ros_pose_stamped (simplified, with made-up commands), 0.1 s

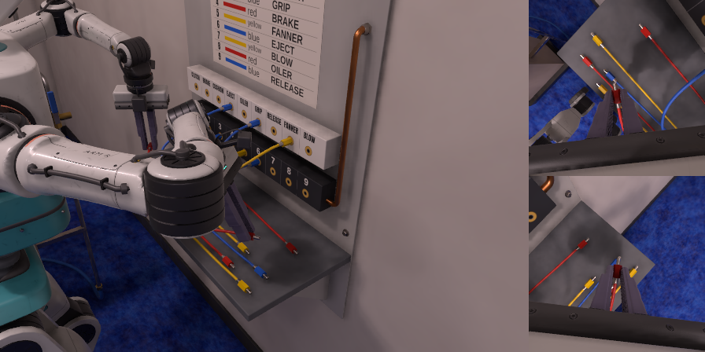R 402 -326 122, 27 -27 -92, -82 -56 -8, 14. L 405 126 128, 5 7 -100, 82 -57 0, 14. Camera 7 -901 687, 52 67 -53, 80 -61 1
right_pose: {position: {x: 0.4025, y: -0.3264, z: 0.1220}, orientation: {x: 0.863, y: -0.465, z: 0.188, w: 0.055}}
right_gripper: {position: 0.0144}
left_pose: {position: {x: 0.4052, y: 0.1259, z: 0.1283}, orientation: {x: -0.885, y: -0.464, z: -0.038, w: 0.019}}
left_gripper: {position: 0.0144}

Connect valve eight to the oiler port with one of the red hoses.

right_pose: {position: {x: 0.4023, y: -0.3250, z: 0.1249}, orientation: {x: 0.889, y: -0.411, z: 0.200, w: 0.022}}
right_gripper: {position: 0.0004}
left_pose: {position: {x: 0.4042, y: 0.1188, z: 0.1383}, orientation: {x: -0.913, y: -0.406, z: -0.039, w: 0.017}}
left_gripper: {position: 0.0000}
